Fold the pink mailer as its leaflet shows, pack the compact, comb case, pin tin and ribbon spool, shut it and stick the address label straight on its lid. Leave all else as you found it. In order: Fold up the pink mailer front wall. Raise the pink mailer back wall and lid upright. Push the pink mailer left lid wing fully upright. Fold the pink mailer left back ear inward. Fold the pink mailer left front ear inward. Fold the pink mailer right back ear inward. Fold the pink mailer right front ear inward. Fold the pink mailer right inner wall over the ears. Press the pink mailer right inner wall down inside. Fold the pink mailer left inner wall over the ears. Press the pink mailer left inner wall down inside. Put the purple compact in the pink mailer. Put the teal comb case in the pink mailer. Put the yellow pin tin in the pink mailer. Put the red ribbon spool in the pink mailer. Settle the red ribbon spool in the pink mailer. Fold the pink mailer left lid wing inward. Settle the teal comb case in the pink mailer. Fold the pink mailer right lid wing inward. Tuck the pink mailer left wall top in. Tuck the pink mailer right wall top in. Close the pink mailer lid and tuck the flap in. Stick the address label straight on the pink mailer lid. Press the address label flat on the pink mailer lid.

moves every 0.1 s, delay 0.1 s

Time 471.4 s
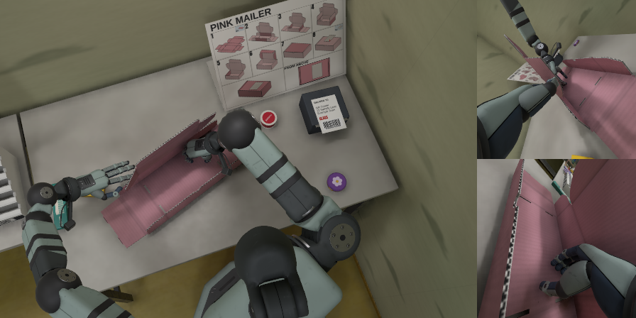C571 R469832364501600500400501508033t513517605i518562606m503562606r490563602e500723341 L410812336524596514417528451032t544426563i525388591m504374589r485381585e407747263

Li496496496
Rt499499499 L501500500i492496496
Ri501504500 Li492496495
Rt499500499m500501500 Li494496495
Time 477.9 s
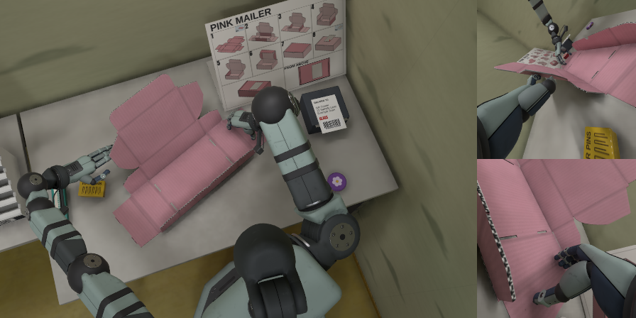C571 R502831386504600498412504548067t512499605i517580606m500577607r489579602e518721353 L399815348522596516425527439040t545426561i525371564m504374589r485381585e416764272

R509499505498504500500m501498499 Lt501500501
R508499506498504500500m501500499
R507499507498504500500m502503499 Lt499500499
R507500506498503500500m501504499
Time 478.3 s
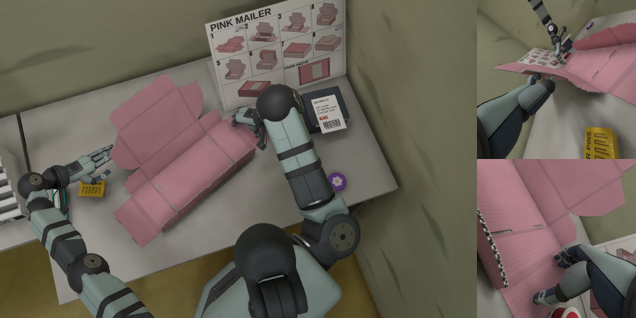C571 R506831389504600495415506553067t512499605i517580606m501577606r489580602e521721355 L399815348521596516425527439040t545426562i526371564m504374589r485381585e416764272

R506504504499502500500m502503499
R504507502 Lt500501500
Lt501501501
R502505499 Lt502500501i501500498
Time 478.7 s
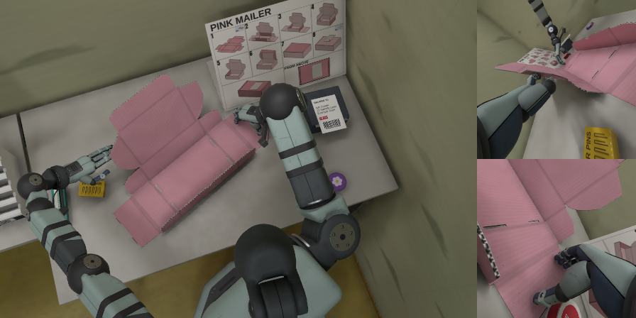C571 R507832390503600495416505555068t512499605i517580606m504579605r489580602e522722356 L399815347521596517425527439041t544426562i526371564m504374589r485381585e416764272

Rm500502501 Lt501500501i501500499
Lt499500500
Rm499503501 Lt499500499i501501501
Lt499500500
Li501501501
Rm499504502
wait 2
Li501501501
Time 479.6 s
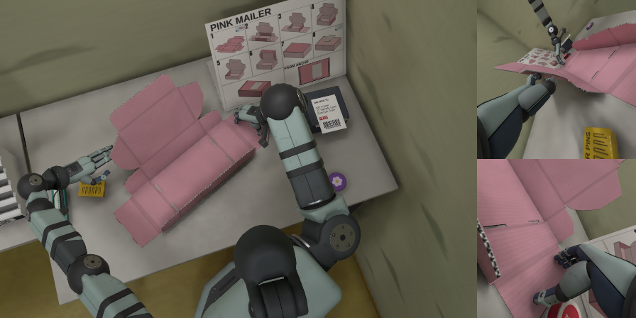C571 R507832390502600495416504555068t512499605i517580606m504578605r489580602e523722356 L400815347521596517425527439039t544426563i527373565m504374589r485381585e416764272

Rm499505501
R502504499
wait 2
Rm499505501
R501505499500500500500
R501505499501500501500 Lt501500501
R502505499501500502500 Lt501500500
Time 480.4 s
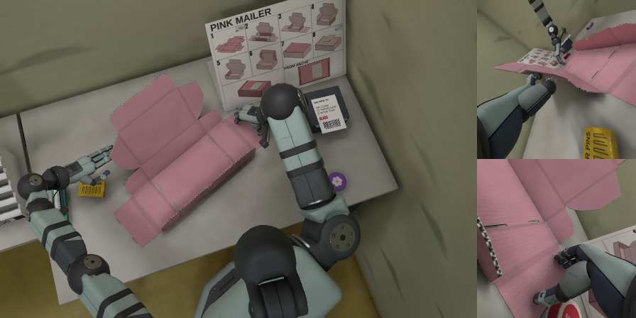C571 R507832390501600497416502555068t512499605i517580606m504579605r489580602e523722357 L400815347521596517425527439039t544426563i527374565m504374589r485381585e416764272

R501505498501500503500m499506501 Lt500500499i500501501
R501505496 Lt499500499
R501504493m499506501
R500504490499500499500
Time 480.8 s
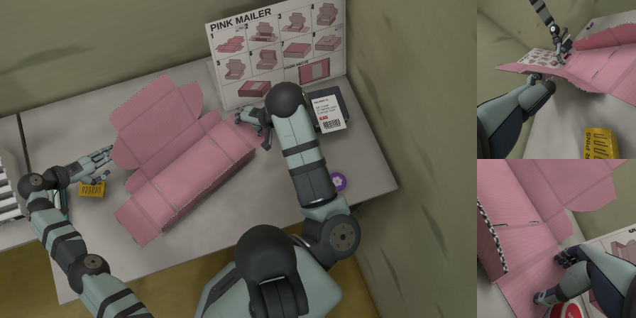C571 R507832390497600499416498555068t512500605i517580606m502581606r489580602e525723357 L400815347521596517425527439039t544426562i527375566m504374589r485381585e416764272

R499505489t501499500 Lt500501501
R499505488t502503500i500499500m502500500
R500504487t503508501i500496501m502496500 Lt501500501
R501504488t503514501i500493501m502493500
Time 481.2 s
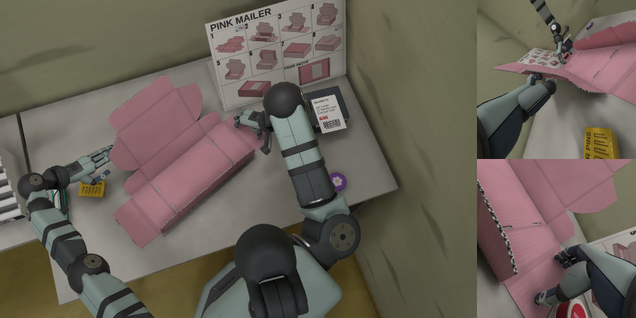C571 R507832387498600499417499555069t511500604i517579606m502585605r489580602e524722357 L400815347521596517425527439040t544427563i527375566m504374589r485381585e416764272

R501504488t503514501i500493501
R500504488t504510501i500496500 Lt499500499
R499505488t506504500i500500499 Li501501500
R499505488t507499500i500503499 Lt499500500i501501501
